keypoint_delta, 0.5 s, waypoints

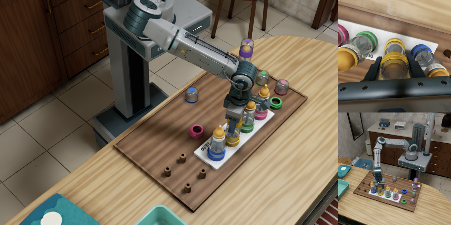R 236 1141 942, 0 100 0, -42 0 -91, 51. Base. Camera 1260, 1 76 65, 100 -1 0

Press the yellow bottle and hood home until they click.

R500512500495501490505501511 B500500500
